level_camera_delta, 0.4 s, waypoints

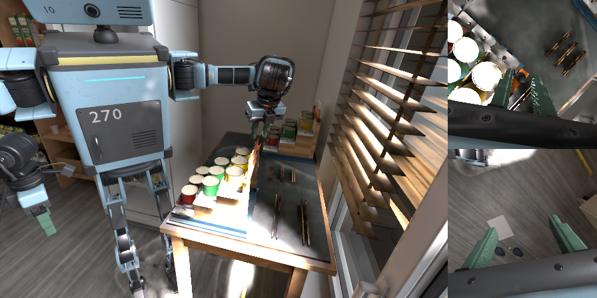R -460 443 423, 0 100 0, 69 0 -73, 77. L 123 296 678, -7 95 30, 97 -1 25, 28. Base. Camera 551, 1 46 89, 100 -2 0

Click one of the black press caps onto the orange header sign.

R500500500 L500506500500500500501 B500500500
